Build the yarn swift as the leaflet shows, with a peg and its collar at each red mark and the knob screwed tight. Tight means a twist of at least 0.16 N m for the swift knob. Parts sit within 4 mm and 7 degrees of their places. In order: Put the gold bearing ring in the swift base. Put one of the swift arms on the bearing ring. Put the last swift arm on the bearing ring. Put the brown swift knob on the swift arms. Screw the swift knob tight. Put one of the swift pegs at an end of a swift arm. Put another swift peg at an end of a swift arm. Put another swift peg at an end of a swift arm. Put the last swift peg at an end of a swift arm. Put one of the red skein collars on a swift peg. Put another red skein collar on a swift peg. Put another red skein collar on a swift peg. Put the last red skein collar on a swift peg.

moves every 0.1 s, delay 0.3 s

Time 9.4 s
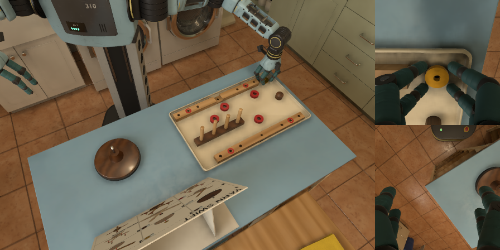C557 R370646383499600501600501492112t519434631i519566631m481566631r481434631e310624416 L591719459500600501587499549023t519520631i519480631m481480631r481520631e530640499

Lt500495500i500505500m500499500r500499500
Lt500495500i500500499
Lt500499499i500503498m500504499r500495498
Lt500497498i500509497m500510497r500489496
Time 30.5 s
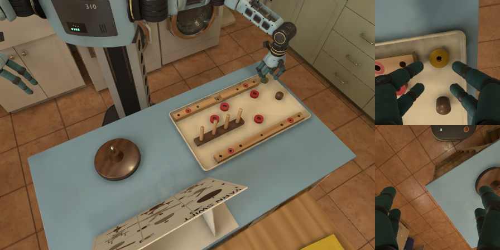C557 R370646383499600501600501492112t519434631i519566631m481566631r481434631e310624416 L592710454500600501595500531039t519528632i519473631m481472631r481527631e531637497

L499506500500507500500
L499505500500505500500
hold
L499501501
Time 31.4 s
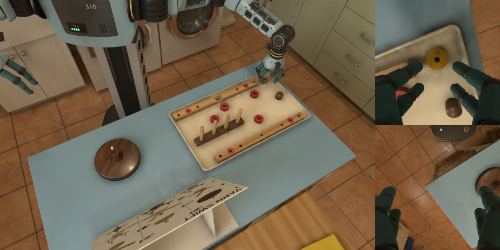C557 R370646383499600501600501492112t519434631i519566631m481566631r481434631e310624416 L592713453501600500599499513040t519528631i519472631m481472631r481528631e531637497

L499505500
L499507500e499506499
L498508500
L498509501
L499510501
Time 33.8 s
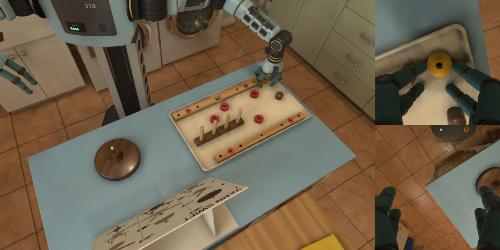C557 R369646383500600501600501492112t519434631i519566631m481566631r481434631e310624416 L591719453502600500599498512035t519527632i519476631m481472631r481518631e531640496

Lr500496500
Lm500501500r500496500
Lr500502500
L498504500t500497499i500503499m500503499r500499499
Lt500493498i500508498m500508498r500494497
Lt500491497i500512497m500513497r500489496
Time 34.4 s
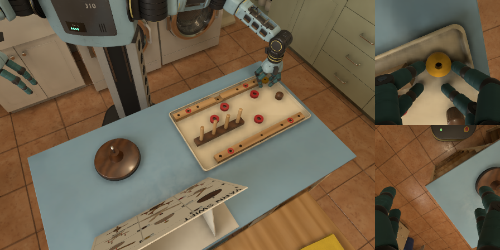C557 R369646383500600501600501492112t519434631i519566631m481566631r481434631e310624416 L591719453502600500599498512034t519526631i519476631m481471631r481514631e531640496

Lt500490498
Li500508498
Li500509498
hold
Lt500490498m500501500r500499500
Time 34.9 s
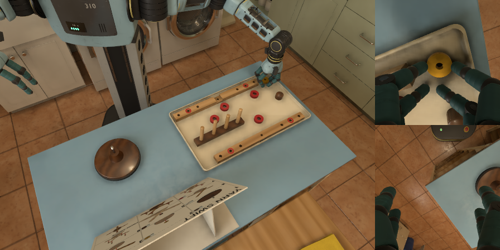C557 R369646383500600501600501492112t519434631i519566631m481566631r481434631e310624416 L591719453502600501599498512031t519526631i519479630m481483628r481504627e532640496

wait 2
L499502501
L499500501
L499497501
L499494501
L499491501
L499489501i500512497
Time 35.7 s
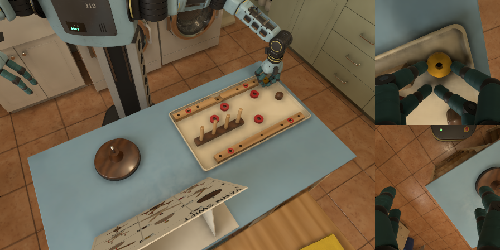C557 R370646383499600501600501492112t519434631i519566631m481566631r481434631e310624416 L591719453501600501599499512030t519525631i519479630m481484628r481503627e532640496

L499489501
L500489501t500494499i500509497m500502500r500498500
L500489501i500510497r500497500
L499488501t500494499m500502500
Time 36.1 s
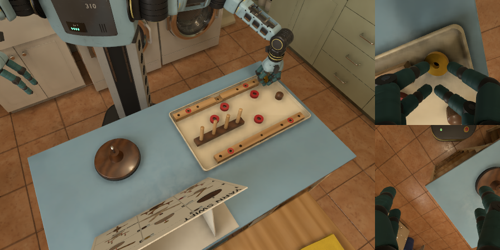C557 R370646383499600501600501492112t519434631i519566631m481566631r481434631e310624416 L591717453501600500599499513022t519520630i519482630m481484628r481503627e531639496

L499490501
L499492501
hold
hold
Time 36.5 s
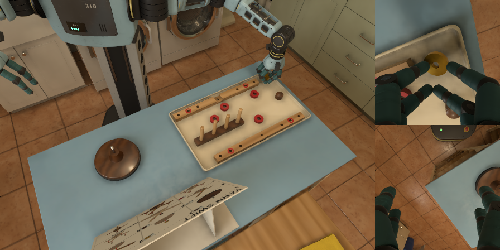C557 R370646383499600501600501492112t519434631i519566631m481566631r481434631e310624416 L591713453501600500599499513022t519520630i519481631m481486628r481501627e531638497

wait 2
L497498499
L494496497499500501500
L490494495499500502500
L487493492498500504500
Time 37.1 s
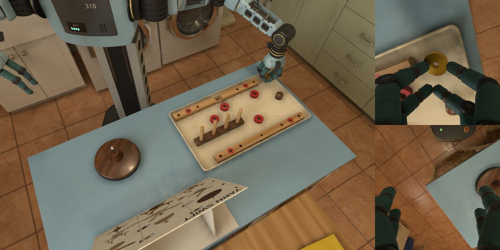C557 R370646383499600501600501492112t519434631i519566631m481566631r481434631e310624416 L591712453501600500599499513022t519519630i519481631m481486628r481501627e531637497

L483491488497500505500
L479489484497500505500
L475488481497500506500
L471489479497500506500
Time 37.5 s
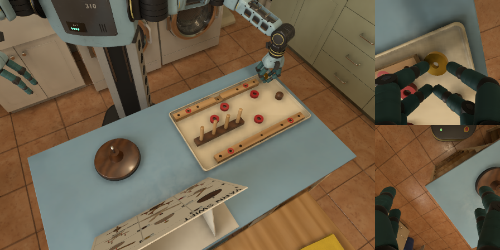C557 R370646383499600501600501492112t519434631i519566631m481566631r481434631e310624416 L589711452499600499599501513022t519519630i519481631m481486628r481501627e531637498

L469490478497499506500
L467491477497499505500e497503504
L464494478498498504500e496504505
L462496478498498503500
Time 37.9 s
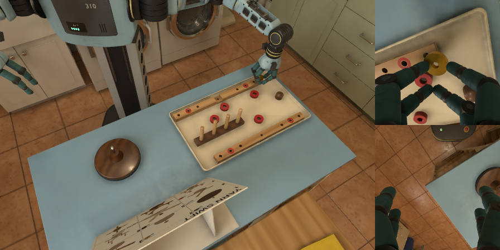C557 R370646383499600501600501492112t519434631i519566631m481566631r481434631e310624416 L581707445492600496599508513022t519519630i519481631m481486628r481501627e530636499

L462497479i500512496
L462498480499498502500
L463499481499498502500
L463499481499497502500
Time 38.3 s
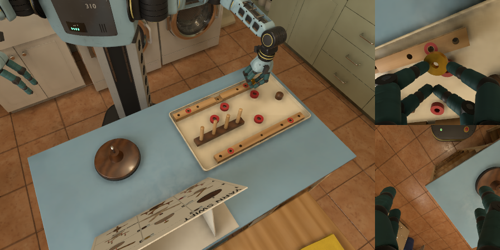C557 R370646383499600501600501492112t519434631i519566631m481566631r481434631e310624416 L571706438489599494598512514022t519519630i519481631m481486628r481501627e529637500

L463499481498498502500
L463499480498498502500e500505499
L462499480498498502500
L462498479499498502500
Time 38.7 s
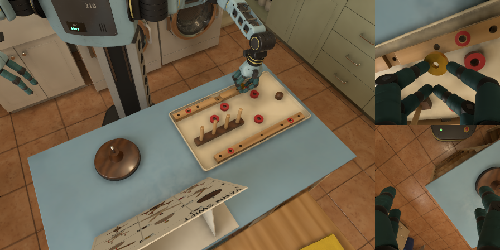C557 R370646383499600501600501492112t519434631i519566631m481566631r481434631e310624416 L558705431488599493598513517022t519520630i519481631m481486628r481501627e528637501

L462498479499498502500
L463498479499498502500
L463499480499497502500
L462499480499497502500e506503491
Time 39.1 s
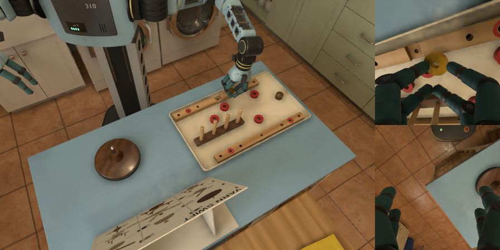C557 R370646383499600501600501492112t519434631i519566631m481566631r481434631e310624416 L546705424486599491597515519022t519520630i519481631m481486628r481501627e529637500

L462499480499498502500
L462499480498498502500
L463499480498498502500
L463499480498498502500
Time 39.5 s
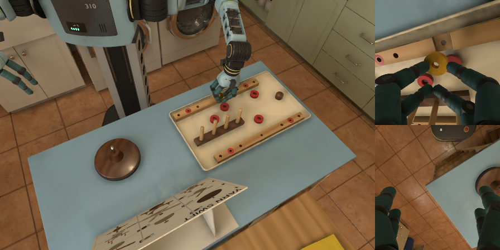C557 R370646383499600501600501492112t519434631i519566631m481566631r481434631e310624416 L534705417485598490596517522022t519520630i519481631m481486628r481501627e531638497

L463499479499498502500e510503481
L462498479499498502500
L462497479499498502500
L461497480499498502500
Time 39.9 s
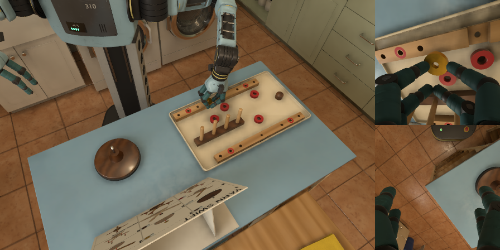C557 R370646383499600501600501492112t519434631i519566631m481566631r481434631e310624416 L524705411484598488596519523022t519520630i519481631m481486628r481501627e533638493

L462497480499497502500
L462497479
L463496478499498501500
L463494477499498501500
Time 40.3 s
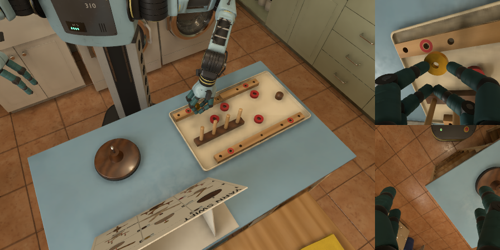C557 R370646383499600501600501492112t519434631i519566631m481566631r481434631e310624416 L512705404482598487595520525022t519520630i519481631m481486628r481501627e537638486

L464492477499498501500
L465490477499498501500
L466488477499498501500
L466487478499498501500
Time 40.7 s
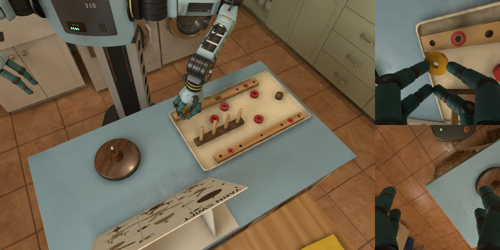C557 R370646383499600501600501492112t519434631i519566631m481566631r481434631e310624416 L500704397482597486594521528022t519520630i519481631m481486628r481501627e540636474

L466487478499498501500
L466487478499498501500
L466486477500498501500
L466486477500498500500
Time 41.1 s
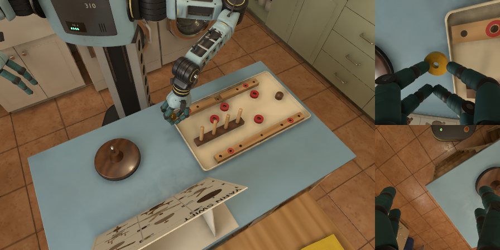C557 R370646383499600501600501492112t519434631i519566631m481566631r481434631e310624416 L489701389482597485593522530022t519520630i519481631m481486628r481501627e541633460

L466486478500498500500
L467487478499498500500
L467487478499498501500
L467488478499498501500e481485460
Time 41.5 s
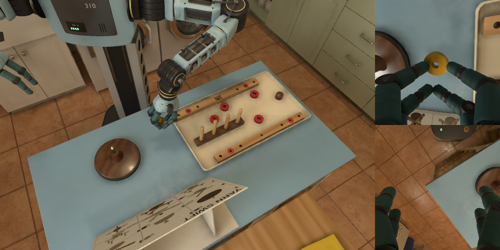C557 R370646383499600501600501492112t519434631i519566631m481566631r481434631e310624416 L478697382482597485592523532022t519520630i519481631m481486628r481501627e540630446

L466489477e479485460
L466489477500498500500
L466489476
L466489476
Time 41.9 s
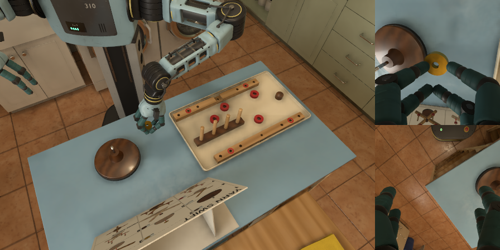C557 R370646383499600501600501492112t519434631i519566631m481566631r481434631e310624416 L468693374482597484591523534022t519520630i519481631m481486628r481501627e535626433

L466489476
L466490477
L467491478
L470492480
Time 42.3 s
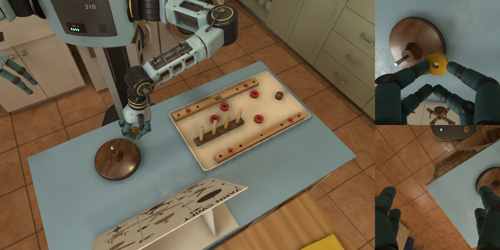C557 R369646383499600501600501492112t519434631i519566631m481566631r481434631e310624416 L457690366482597484591522536022t519520630i519481631m481486628r481501627e528622420

L474493483
L479494487
L485496491
L490497493
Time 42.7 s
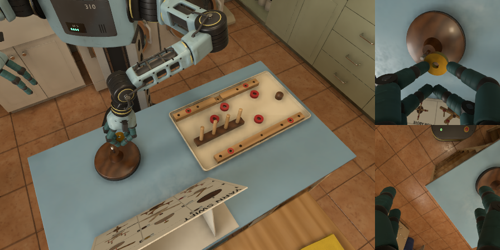C557 R369646383499600501600501492112t519434631i519566631m481566631r481434631e310624416 L446687358482597485591522536022t519520630i519481631m481486628r481501627e517620409

L494498496
hold
L499499500499500500500
L500499501
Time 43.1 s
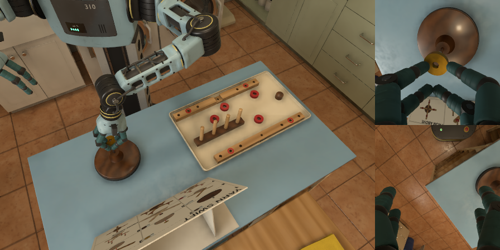C557 R369646383499600501600501492112t519434631i519566631m481566631r481434631e310624416 L441686355482597484591522536022t519520630i519481631m481486628r481501627e514619407

hold
hold
hold
hold
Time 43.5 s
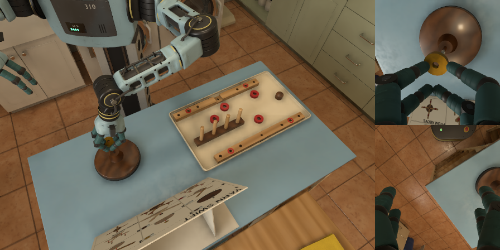C557 R369646383500600501600501492112t519434631i519566631m481566631r481434631e310624416 L440686354482597484591523536022t519520630i519481631m481486628r481501627e513619406

hold
L501499502
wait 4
L500501501
L500504501
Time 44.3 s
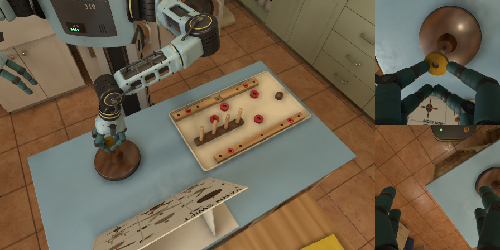C557 R369646383500600501600501492112t519434631i519566631m481566631r481434631e310624416 L440686354482597484591523536022t519520630i519481631m481486628r481501627e513619407

L500508501t500495499i500513495
L500512502
L500514502e498503498
L500515502e498503498
L500512501
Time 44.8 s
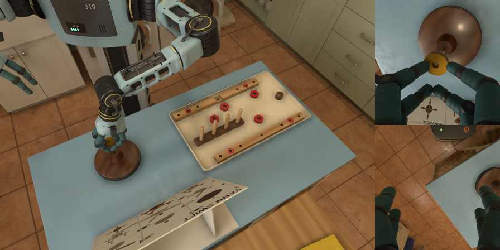C557 R369646383500600501600501492112t519434631i519566631m481566631r481434631e310624416 L440687354482597484591523536022t519520630i519482630m481486628r481501627e513620406

L500509501
L501505501
hold
hold
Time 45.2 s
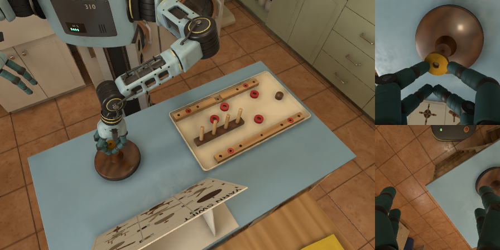C557 R369646383500600501600501492112t519434631i519566631m481566631r481434631e310624416 L440692354482597484591523536022t519520631i519482630m481486628r481501627e513621406

hold
L499500501
hold
L499501501
L500502501
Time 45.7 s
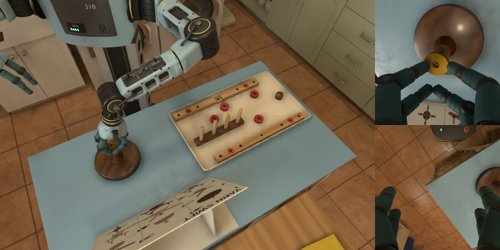C557 R369646383500600501600501492112t519434631i519566631m481566631r481434631e310624416 L441693354482597484591523536022t519520631i519482630m481486628r481501627e513621406

L500504501
L500505501
L500506501
L500506500
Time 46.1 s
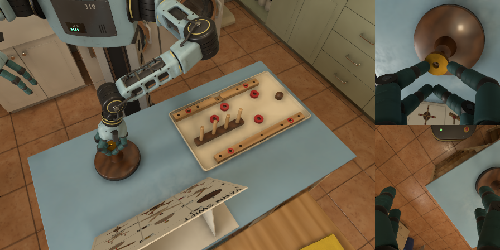C557 R369646383500600501600501492112t519434631i519566631m481566631r481434631e310624416 L440694354482597484591523536022t519520631i519482630m481486628r481501627e512622406

L500508501
L500510501
L500511501
L500512501
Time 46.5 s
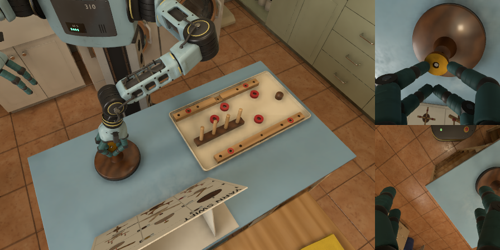C557 R369646383500600501600501492112t519434631i519566631m481566631r481434631e310624416 L440696354482597484591523536022t519520631i519482630m481486628r481501627e512623405

L500513501
L500513501
L500510501
L500507501
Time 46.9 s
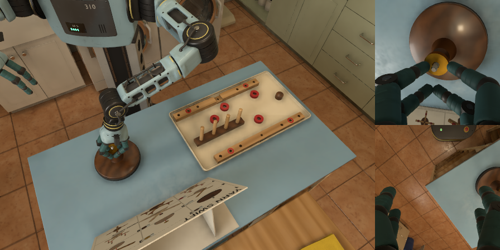C557 R369646383500600501600501492112t519434631i519566631m481566631r481434631e310624416 L440700354482597484591523536022t519520631i519482630m481486628r481501627e512624405

L500504501
hold
hold
L500500501
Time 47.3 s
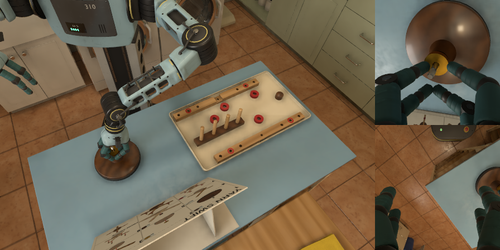C557 R369646383500600501600501492112t519434631i519566631m481566631r481434631e310624416 L440703354482597484591523536022t519520631i519482630m481486628r481501627e511626404

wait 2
Lt500497500i499509497m500499501r500502501
Lt500508503i500495502m500486505r500517506
Lt500524504i500474505m500468506r500537509
Lt500532503i500459503m500458504r500551507
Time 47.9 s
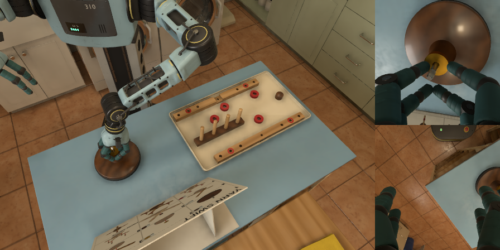C557 R369646383500600501600501492112t519434631i519566631m481566631r481434631e310624416 L440703354482597484591523536022t519521631i519482630m481486628r481501627e511626404

Lt500536498i500460500m500460499r500545501
Lr500535496
Lt500515496i500484496m500485496r500522494
Lt500506498m500493498r500513496
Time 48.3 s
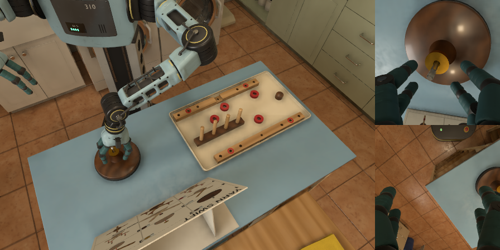C557 R369646383500600501600501492112t519434631i519566631m481566631r481434631e310624416 L440703354482597484591523536073t519546635i519456635m481455635r481537637e511626404

hold
L500497501
L500492501
L500484502
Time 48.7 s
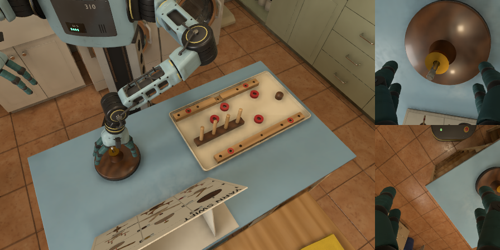C557 R369646383500600501600501492112t519434631i519566631m481566631r481434631e310624416 L440703354482597484591523536112t519566631i519435631m481434631r481565631e511626404

L501475502e501488502
L502469503
L504466504500499500500
L509470508501496500500t500488500i500512500m500512500r500488500
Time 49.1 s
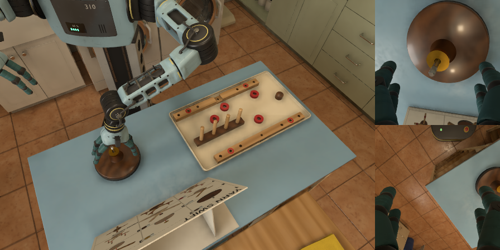C557 R369646383500600501600501492112t519434631i519566631m481566631r481434631e310624416 L440699354482597483591523536112t519566631i519435631m481434631r481566631e512624405

L518478515503491499500
L528486522504486498500t500489500i500511500m500511500r500489500
L535493528506482497500t500489499i500510499m500510499r500490499
L539498532507480497500t500489500i500511500m500511500r500489500
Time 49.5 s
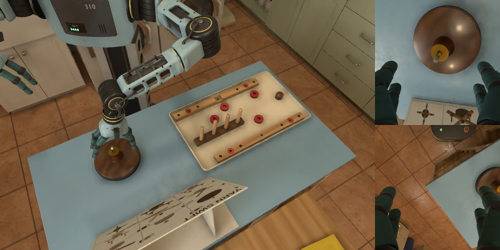C557 R369646383500600501600501492112t519434631i519566631m481566631r481434631e310624416 L442691355482597483590523538105t519560632i519439632m481439632r481561632e514621407

L540500534507479497500t500489500i500511500m500511500r500489500
L540501535507478497500t500488500i500512500m500511500r500488500e526501530
L541502535507478496500t500488500i500511500m500511500r500489500
L541502535508478496500t500488500i500511500m500511500r500489500
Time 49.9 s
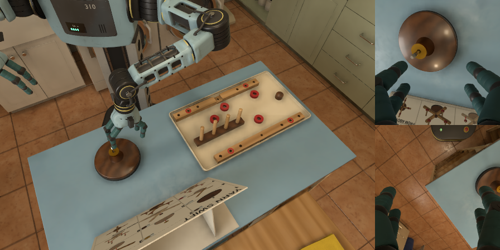C557 R369646383500600501600500492112t519434631i519566631m481566631r481434631e310624416 L455688365488598487580517558074t519545631i519454631m481453631r481547631e524620416

L541503535508478496500t500488500i500512500m500512500r500488500
L541502534508478497500t500495500i500511500m500512500r500488500
L541502533507478497500t500495500i500505500m500505500r500495500
L542502533507478497500i500505500m500506500r500495500
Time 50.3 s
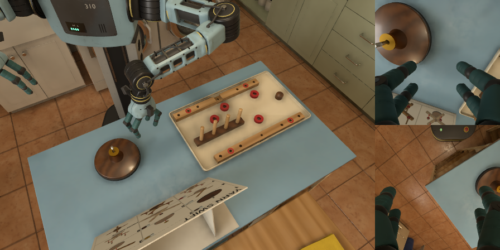C557 R369646383500600501600500492112t519434631i519566631m481566631r481434631e310624416 L466689375494599491566511574051t519532631i519465631m481464631r481536631e530621424

L542504534506477497500t500494499i500506499m500506499r500494499
L543506535505477497500t500499500i500501500m500502500r500498500
L544509536503477498500i500501500m500501500r500499500
L544511537502477499500
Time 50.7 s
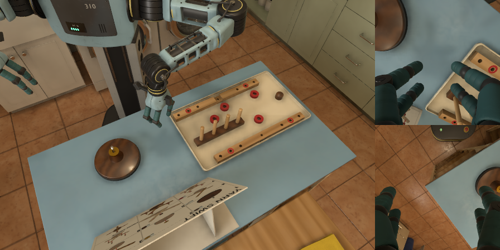C557 R370646383500600501600500492112t519434631i519566631m481566631r481434631e310624416 L481690386498600498544503590036t519525631i519473631m481473631r481527631e538627440

L545513537502477499500e503526564
L545514538501476499500e496527565
L544514537501476499500
L544514538501477499500
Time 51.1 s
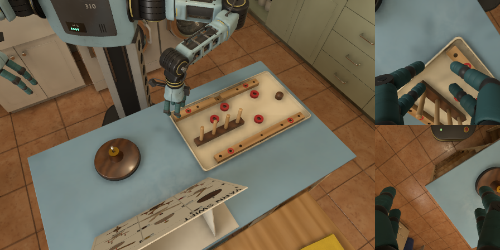C557 R370646383500600501600501492112t519434631i519566631m481566631r481434631e310624416 L495693397499600500520500598035t519525631i519474631m481474631r481525631e541634459

L544514537501477499500
L545514537501477499500e479514556
L545513537501476499500e477510551
L545513537501476499500e475509547
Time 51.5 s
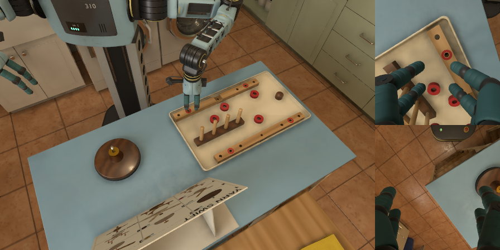C557 R370646383500600501600501492112t519434631i519566631m481566631r481434631e310624416 L510697409499600500495500600035t519525631i519474631m481474631r481525631e538641480

L545513538501476499500e474506543
L542514536500478499500e477498536
L538515532500481499500e483490527
L530517524500485499500e490485518
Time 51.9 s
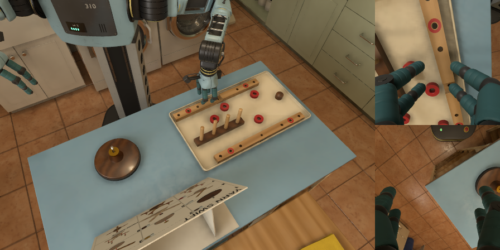C557 R370646383500600501600501492112t519434631i519566631m481566631r481434631e310624416 L524701420499600500469500595035t519525631i519474631m481474631r481525631e530645496

L519519516e497482509
L510519509e502483501
L503515505e503489498
L501510503e502495498
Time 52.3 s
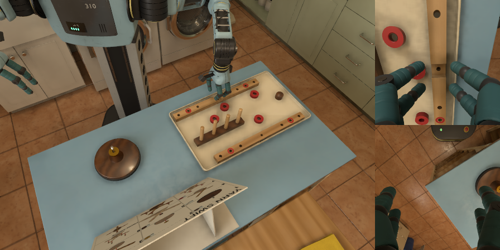C557 R370646383500600501600501492112t519434631i519566631m481566631r481434631e310624416 L534707428499600500453500588035t519525631i519474631m481474631r481525631e526641503

hold
hold
hold
hold
